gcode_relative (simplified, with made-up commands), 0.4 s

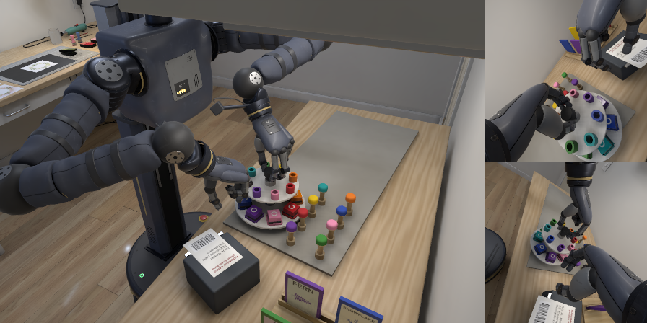R 444 -245 948, 0 0 -100, 37 93 0, 32, tips 15 23 124, 24 70 125, 7 71 125, -10 40 66, -21 39 59. L 459 -91 932, 0 0 -100, -94 34 0, 24, tips 16 -26 124, 24 -66 125, 7 -65 125, -10 -43 56, -22 -42 51. Base. Camera 839 -716 1479, -49 66 -58, 82 57 -4

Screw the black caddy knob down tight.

T1 G91 G1 X0.0 Y0.0 Z0.0 A0.0 B0.0 C0.0 S32.3
T2 G91 G1 X-0.6 Y-0.9 Z-0.4 A-0.2 B0.0 C-11.5 S9.4
